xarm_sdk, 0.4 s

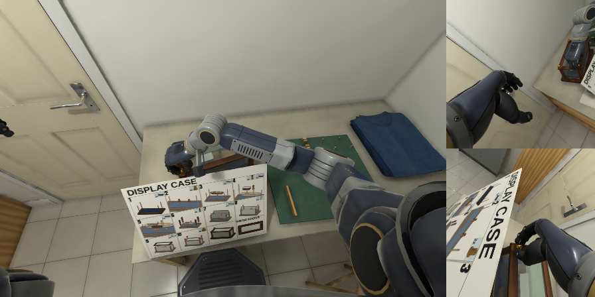R 424 84 980, 0 0 -100, 18 98 0, 12, tips 13 34 124, 23 61 125, 7 61 125, -10 41 62, -22 39 56. L 376 412 1259, 18 -11 -98, -85 49 -21, 66, tips 15 -6 125, 21 -87 125, 4 -87 125, -12 -88 122, -27 -89 109. Base. Head -9 56. Camera 101 -9 1578, 55 -8 -83, -15 -99 0
right.set_servo_cartesian([424.1, 84.0, 979.8, -179.8, 0.3, 169.5])
right.set_gripper_position(103)
right.move_thumb(12.7, 34.4, 123.6)
right.move_index(23.5, 60.8, 125.3)
right.move_middle(6.7, 61.3, 125.4)
right.move_ring(-9.7, 40.6, 61.9)
right.move_little(-21.6, 39.4, 56.1)
left.set_servo_cartesian([376.4, 412.1, 1259.3, -167.9, -0.1, -120.0])
left.set_gripper_position(583)
left.move_thumb(15.2, -6.4, 124.8)
left.move_index(21.5, -87.2, 125.4)
left.move_middle(4.1, -87.4, 125.4)
left.move_ring(-12.4, -87.7, 121.6)
left.move_little(-27.1, -88.7, 109.3)
base.move(0.0, 0.0, 0.0)
head.move(-8.5, 56.5)

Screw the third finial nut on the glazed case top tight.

right.set_servo_cartesian([423.4, 86.9, 974.5, -180.0, 0.2, 122.7])
right.set_gripper_position(0)
right.move_thumb(15.7, 39.6, 122.4)
right.move_index(22.9, 57.9, 124.5)
right.move_middle(6.3, 56.5, 124.0)
right.move_ring(-9.8, 40.6, 61.7)
right.move_little(-21.4, 39.4, 56.6)
left.set_servo_cartesian([377.0, 412.3, 1259.2, -168.0, -0.1, -120.0])
left.move_index(21.5, -87.0, 125.4)
left.move_middle(4.1, -87.7, 125.3)
left.move_ring(-12.1, -88.1, 121.6)
left.move_little(-27.5, -89.7, 109.0)
base.move(0.0, 0.1, 0.0)
